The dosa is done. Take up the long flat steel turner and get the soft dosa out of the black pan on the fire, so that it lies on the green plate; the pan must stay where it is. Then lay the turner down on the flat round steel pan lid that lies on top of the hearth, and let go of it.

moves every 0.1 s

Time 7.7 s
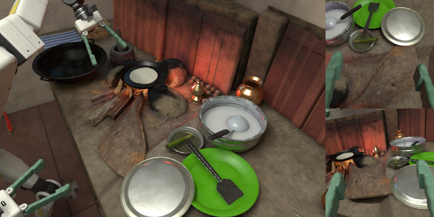C541 R419664367564507577577499436124e312698282 L450628477553573457422521441124e364584569

hold
L504505498498500500500
L510514496495501500500
L518523493492502500500
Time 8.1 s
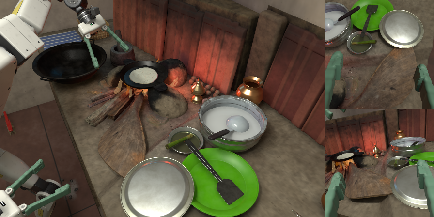C541 R419664366564507577577499436124e312698282 L453632476552571452421518441124e367589571

L524530490490503499500e520537509
L527533488489503499493e513526505
L530533487490502499500e517521502
L533533486491502499493e526528500
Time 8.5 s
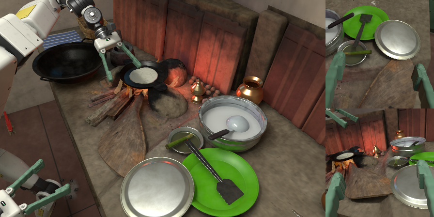C541 R419664367564507577577499436124e312698282 L465647470550562440419510443114e376602574

L536533485491501499500
L539532485492501499491
L539529485495501499500
L540527484496500499489
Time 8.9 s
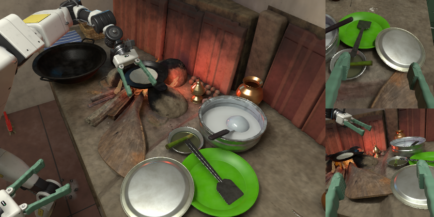C541 R420664367564507577577499436124e312698282 L482661463548555432417504444099e391620571

L541526483497500499500
L542526483498500499487
L542525484498499500500
L541526484498499500488
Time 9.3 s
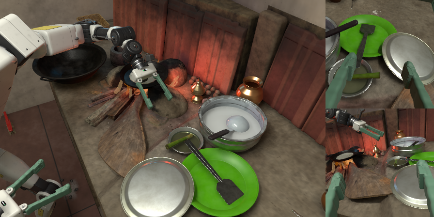C541 R420664367564507577577499436124e312698282 L501673456548553430417502445078e407641561

L541526483498500499500
L540527482498500499490
L539528482
L537530481499499499491
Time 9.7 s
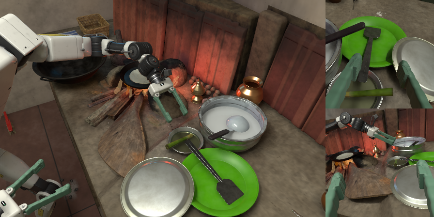C541 R420664367564507577577499436124e312698282 L518685447547551428416501446061e419654548

L534531479
L533531479499499500494
L531532478499499500500
L527530480
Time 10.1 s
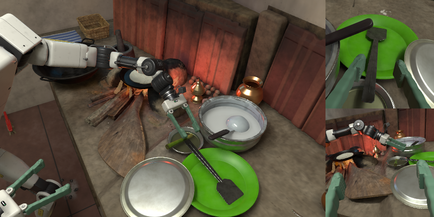C541 R420664367564507577577499436124e312698282 L531700437547550427416499446050e429662532

L519523485
L512514491
hold
L502500500500499499503
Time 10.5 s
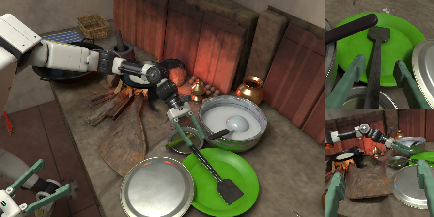C541 R420664367564507577577499436124e312698282 L536705433548549427416500445050e432664524

L501499501500499499503
L500500501500500500503
L500500501500500500495
hold
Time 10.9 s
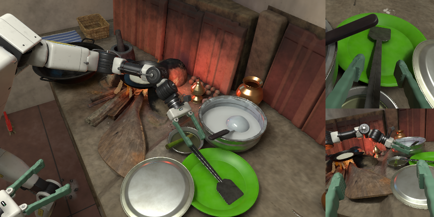C541 R420664367564507577577499436124e312698282 L536705434548549427416500445050e432664525

L500500500
hold
hold
L505508492
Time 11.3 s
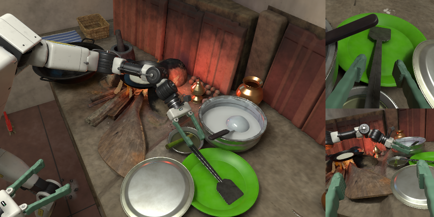C541 R419664367564507577577499436124e312698282 L536705433548549427417500445048e432664525

L511517484
L515524477
L517527476
L515526478
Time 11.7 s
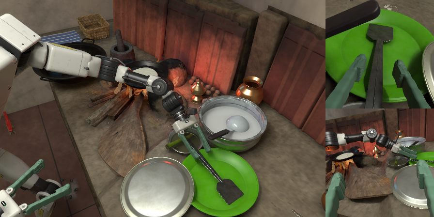C541 R420664367564507577577500436124e312698282 L543716423548549427416500445048e437666512

L513522482
L509519486
L507513489
L503508495
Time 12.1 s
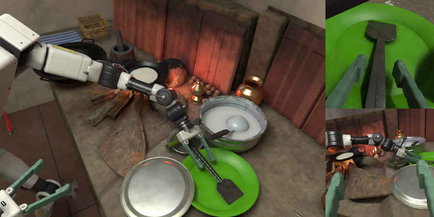C541 R420664367564507577577499436124e312698282 L546723417548549427416500445048e440667501

L501502499
hold
L500500500500500500460
L500500500500500500460
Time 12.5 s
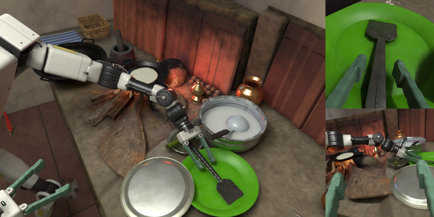C541 R420664367564507577577499436124e312698282 L547724418548549427416500445048e441667500

L500500499500500500460
L500500500500500500460
L500499500500500500466
hold
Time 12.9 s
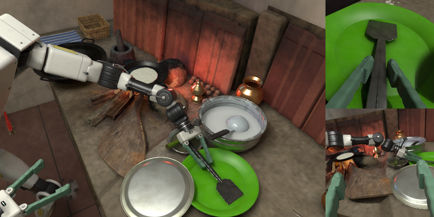C541 R420664367564507577577499436124e312698282 L547724418548549427416500445022e441667500

hold
hold
hold
L500500500
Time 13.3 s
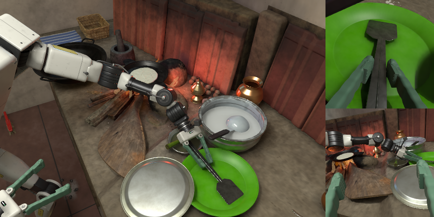C541 R420664367564507577577499436124e312698282 L547724418548549427416500445022e441667500

hold
hold
L496488503
L491477506499500499500
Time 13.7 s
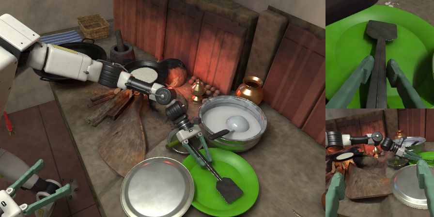C541 R420664367564507577577500436124e312698282 L546720419549549428417501445022e440667502

L483472511498499499500e484510532
L476471515497497499500e477518535
L472471518497496499500e471521535
L467473519497496499500e469519534
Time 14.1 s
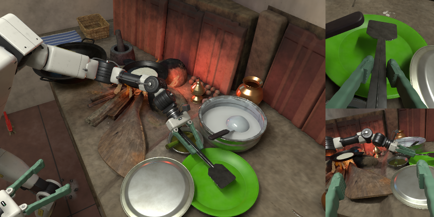C541 R420664367564507577577499436124e312698282 L535707425553546429420500440022e431673517

L469478518498496498500e472513532
L476483514498497499500
L485490508499498500500
L494497502
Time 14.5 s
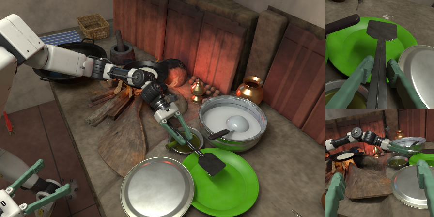C541 R419664367564507577577499436124e312698282 L525701431557544431423500436022e421676528

hold
L500500500
hold
L495499505
